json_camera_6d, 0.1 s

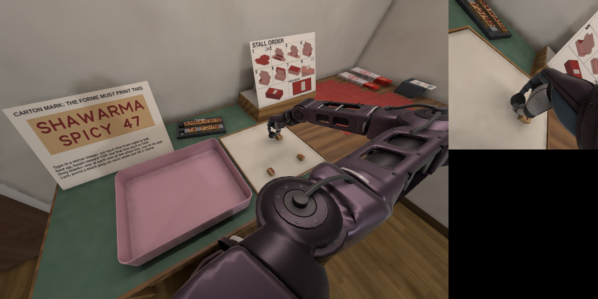R 217 -76 678, 0 66 75, -39 -69 61, 12, tips 13 22 104, 13 55 105, 6 37 57, -8 34 52, -17 32 47. Base. Head -49 49. Camera 523, 0 -66 -75
{"arm": {"position": [0.217, -0.076, 0.678], "rotation": [-0.922, 0.294, -0.253, -0.388, -0.694, 0.607], "gripper": 0.012, "thumb": [0.013, 0.022, 0.104], "index": [0.013, 0.055, 0.105], "middle": [0.006, 0.037, 0.057], "ring": [-0.008, 0.034, 0.052], "little": [-0.017, 0.032, 0.047]}, "base": [0.000, 0.000, 0.000], "head": [-0.860, 0.849]}

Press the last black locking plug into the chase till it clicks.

{"arm": {"position": [0.200, -0.082, 0.674], "rotation": [-0.923, 0.291, -0.250, -0.384, -0.697, 0.605], "gripper": 0.000, "thumb": [0.015, 0.039, 0.099], "index": [0.015, 0.039, 0.099], "middle": [0.006, 0.037, 0.055], "ring": [-0.008, 0.034, 0.051], "little": [-0.017, 0.032, 0.045]}, "base": [0.000, 0.000, 0.000], "head": [-0.858, 0.849]}
